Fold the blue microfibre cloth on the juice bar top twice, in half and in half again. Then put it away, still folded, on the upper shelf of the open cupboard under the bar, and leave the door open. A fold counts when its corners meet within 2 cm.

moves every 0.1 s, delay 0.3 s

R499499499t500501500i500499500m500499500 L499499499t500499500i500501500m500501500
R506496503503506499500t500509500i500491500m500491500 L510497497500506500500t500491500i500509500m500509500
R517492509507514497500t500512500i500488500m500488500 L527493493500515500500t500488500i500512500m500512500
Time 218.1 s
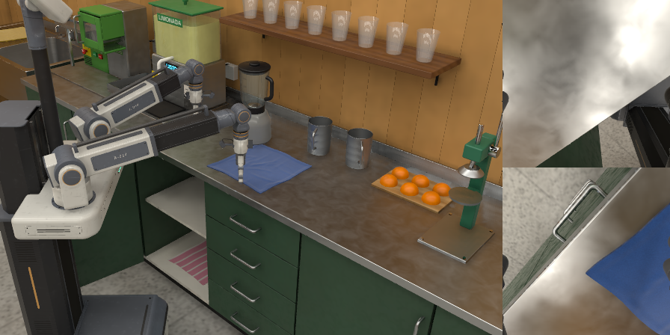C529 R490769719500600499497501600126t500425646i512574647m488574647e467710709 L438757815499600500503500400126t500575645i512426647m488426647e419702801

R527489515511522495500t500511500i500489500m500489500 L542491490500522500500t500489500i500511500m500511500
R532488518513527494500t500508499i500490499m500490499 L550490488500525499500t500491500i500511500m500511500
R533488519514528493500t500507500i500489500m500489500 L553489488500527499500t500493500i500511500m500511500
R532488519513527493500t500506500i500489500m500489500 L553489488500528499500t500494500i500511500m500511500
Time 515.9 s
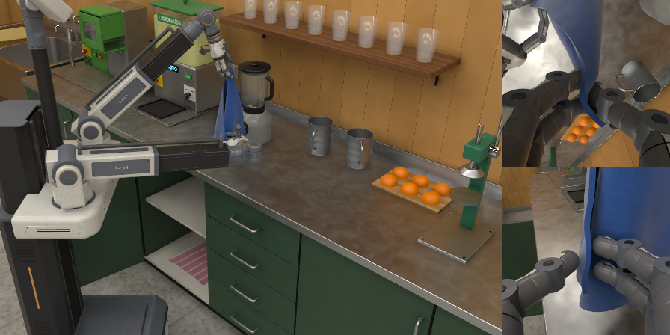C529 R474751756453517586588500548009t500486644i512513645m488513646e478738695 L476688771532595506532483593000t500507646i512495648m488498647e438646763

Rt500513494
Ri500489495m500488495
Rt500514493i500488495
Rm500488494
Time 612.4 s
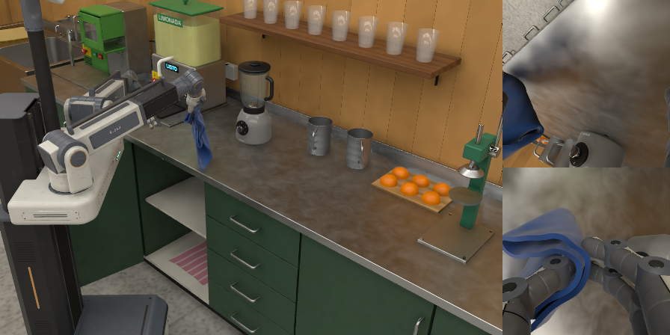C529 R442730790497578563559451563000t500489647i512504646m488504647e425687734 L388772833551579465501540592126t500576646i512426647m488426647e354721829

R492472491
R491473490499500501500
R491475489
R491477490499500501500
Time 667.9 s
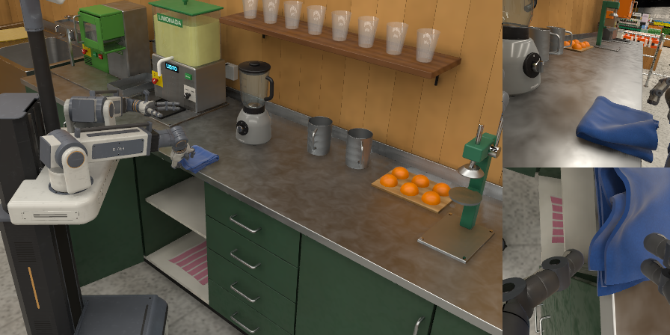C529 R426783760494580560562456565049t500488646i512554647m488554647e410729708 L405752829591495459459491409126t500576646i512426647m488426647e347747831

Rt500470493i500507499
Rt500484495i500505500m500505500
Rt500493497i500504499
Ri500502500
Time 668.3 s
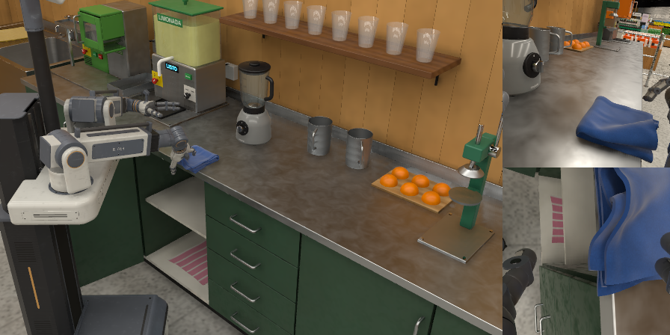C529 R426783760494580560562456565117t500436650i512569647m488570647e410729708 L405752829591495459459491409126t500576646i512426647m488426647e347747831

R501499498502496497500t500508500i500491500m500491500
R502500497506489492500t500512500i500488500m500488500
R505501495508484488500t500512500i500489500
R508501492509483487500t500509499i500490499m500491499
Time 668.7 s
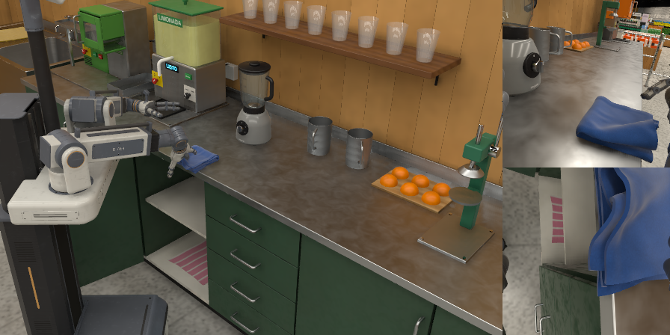C529 R426783760494580560562456565126t500425646i512574647m488574647e410729708 L405752829591495459459491409126t500576646i512426647m488426647e347747831

R509501490509483487500t500506499i500489499m500490499
R510502490509483487500t500505500i500489500m500489500
R510503490509483487500t500506500i500488500m500489500
R510503490509482487500t500507500i500487500m500488500
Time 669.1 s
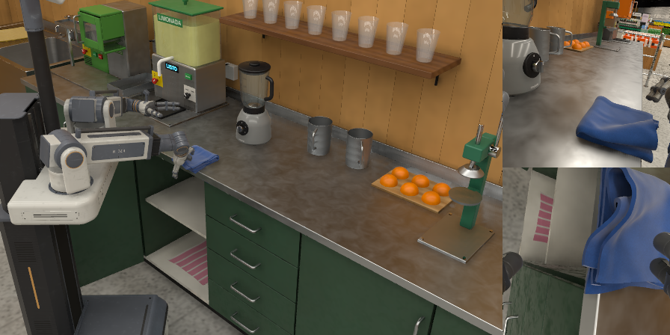C529 R428783758493575566540441570105t500438646i512561647m488561647e412732703 L405752829591495459459491409126t500576646i512426647m488426647e347747831

R508503491509482487500t500508500i500488500m500488500
R506502494509483487500t500508500i500488500m500488500
R503503496510488490500t500508500i500488500m500488500
R500504498512497495500t500509500i500488500m500488500
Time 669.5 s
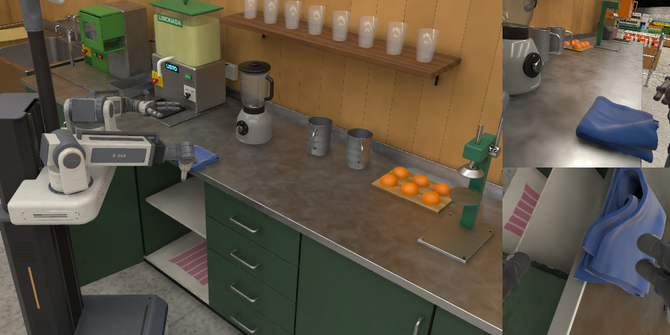C529 R433785754487566574506426567081t500447646i512544647m488546647e420738696 L405752829591495459459491409126t500576646i512426647m488426647e347747831

R498505498513503500500t500509500i500488500m500488500
R497506499513506501500t500509500i500495500m500489500
R497507499513506501500t500512500i500495500m500495500
R496508499513506502500t500512500i500496500m500496500 L500499499
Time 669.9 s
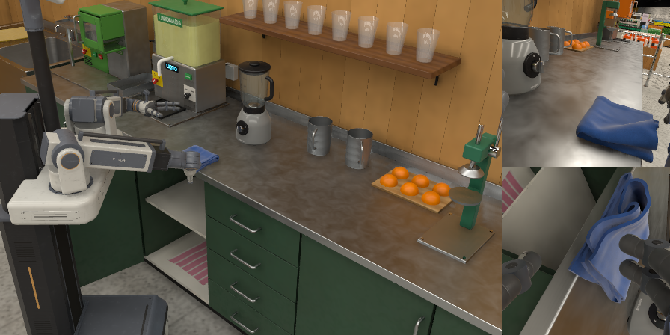C529 R434786753485557581489418556061t500455646i512533647m488534647e422743693 L405752829591495459459491409126t500576646i512426647m488426647e347747831

R495507499513505502500t500512500m500498500
R495506499513505501500t500502499i500496499m500495499
R496505499513506501500t500509498i500491498m500491498
R497504499513506502500t500503500i500499500m500498500
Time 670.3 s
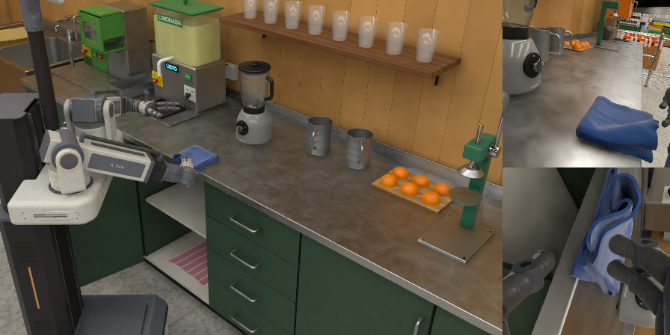C529 R432790753491538592495408538038t500469646i512525647m488525647e416756687 L405752829591495459459491409126t500576646i512426647m488426647e347747831

R499502499510504501500t500510498i500495499m500495499
R500501499505502500500t500500501i500504501m500505501
Rm500504501
hold
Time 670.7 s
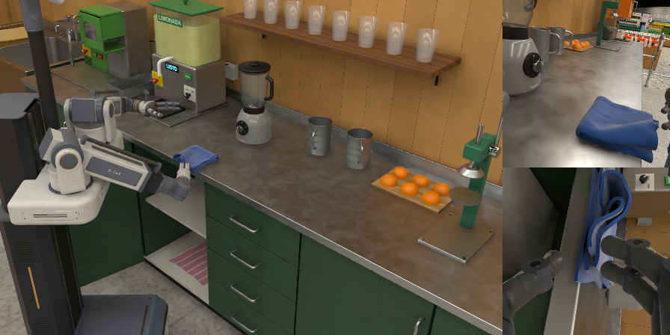C529 R431792753498520598500402520026t500476645i512519646m488519646e413765685 L405752829591495459459491409126t500576646i512426647m488426647e347747831

hold
R499499500502504500500m500501500
R498499502503509500500
R496500504504510500500
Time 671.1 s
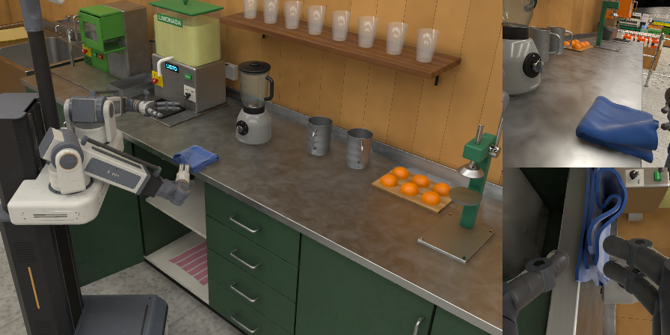C529 R431792753499518598500402518029t500477645i512522646m488522647e412766685 L405752829591495459459491409126t500576646i512426647m488426647e347747831

R496500505504510500500
R497500506504510499500
R496500508504511499500
R497501508504511500500
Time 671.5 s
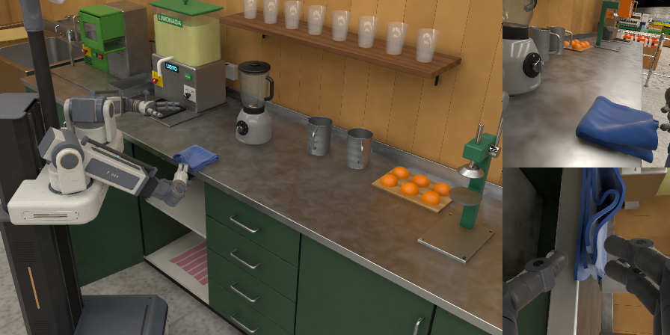C529 R430792755511513599501401513029t500476645i512522646m488523647e405768686 L405752829591495459459491409126t500576646i512426647m488426647e347747831

R498500508503510500500
R498500508502507500500
R499500508501505500500
R500499508501504500500
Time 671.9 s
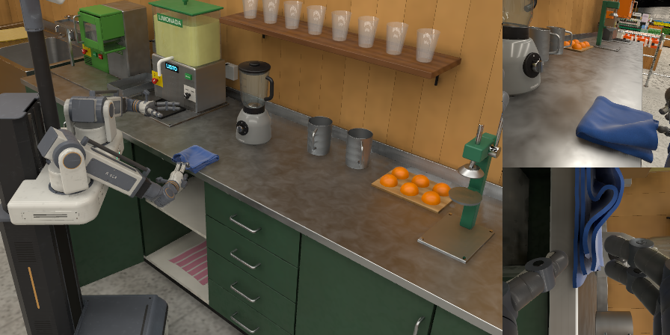C529 R429792758526508596502400507029t500476645i512522646m488523647e397770690 L405752829591495459459491409126t500576646i512426647m488426647e347747831

R499499509501503499500
R499499507501503499500
R499500505501503500500
hold
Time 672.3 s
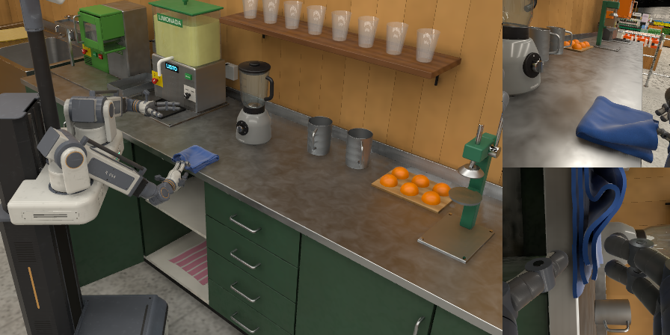C529 R429792762533506594503400505029t500476645i512522646m488523647e394771694 L405752829591495459459491409126t500576646i512426647m488426647e347747831

hold
hold
Rt500505500i500496500m500495500
hold
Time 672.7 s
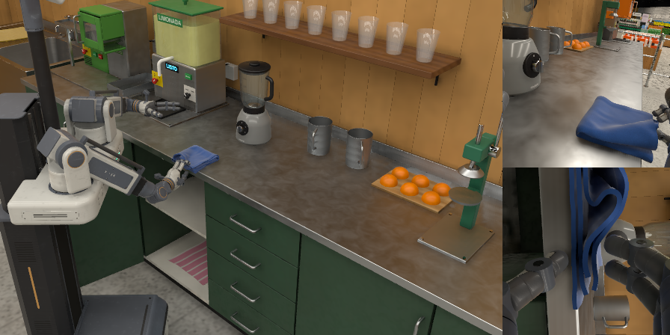C529 R429793764536505593502400504029t500476645i512522646m488523647e393772695 L405752829591495459459491409126t500576646i512426647m488426647e347747831

Rt500505500i500495500m500495500
Rt500505500i500495500m500495500
Rt500505500i500495500m500495500
Rt500505500i500495500m500495500
Rt500505500i500495500m500495500
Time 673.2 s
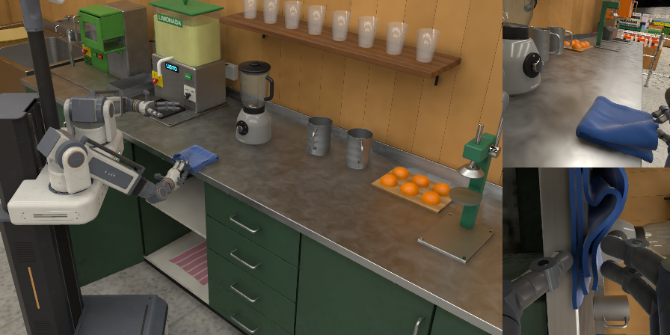C529 R429793764536505593502400504020t500481645i512518646m488518647e393772695 L405752829591495459459491409126t500576646i512426647m488426647e347747831

Rt500505500i500495500m500495500
Rt500505500i500495500m500495500
Rt500505500i500495500m500494500
Rt500505500i500495500m500494500
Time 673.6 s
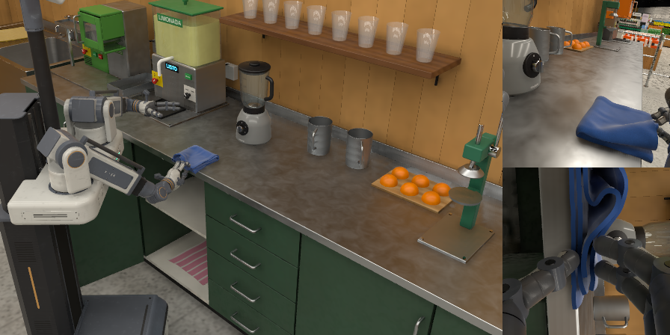C529 R429793764536505593502400504010t500486645i512514646m488514647e393772695 L405752829591495459459491409126t500576646i512426647m488426647e347747831

Rt500505500i500495500m500494500
Rt500506500i500495500m500493499
Rt500505499i500494499m500492498
Rt500502498i500493499m500492498
